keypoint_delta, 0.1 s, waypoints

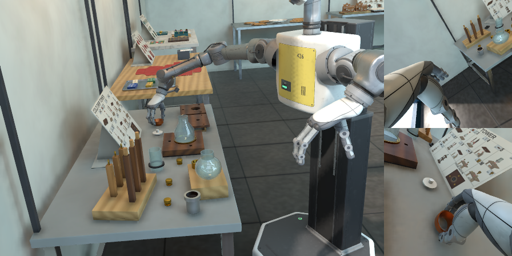R -243 701 2014, 0 100 1, -69 1 -72, 54, tips 12 12 134, 26 82 136, 7 83 136, -11 44 71. L 289 411 849, 0 100 0, 100 0 2, 104, tips 9 10 133, 25 -112 135, 6 -113 135, -11 -113 131. Base. Camera 727, -3 35 94, 100 7 0

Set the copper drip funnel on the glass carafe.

R500493502487501486511500510t502520497i499493498m500491497r500500497 L500500500500500500500500500t500500500m500500500
